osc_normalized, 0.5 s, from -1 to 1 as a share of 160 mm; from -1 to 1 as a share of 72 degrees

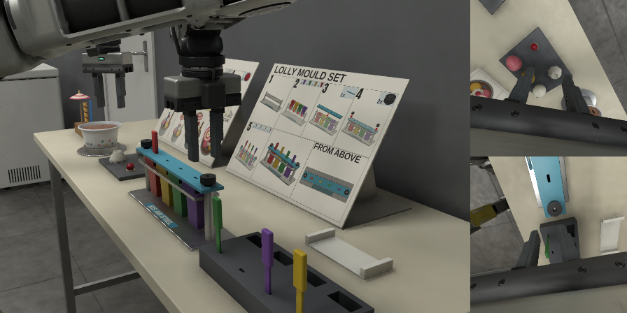R 377 -130 171, 0 0 -100, 100 -5 0, 29. L 396 361 182, 0 -1 -100, -61 79 -1, 46. Base. Camera 12 -776 374, 53 80 -27, 84 -55 -1

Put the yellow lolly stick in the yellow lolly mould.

[-0.093, -0.702, -0.055, 0.002, -0.002, 0.000, 0.53, 0.000, 0.000, 0.000, 0.000, 0.000, 0.000, 0.17, 0.000, 0.000, 0.000]
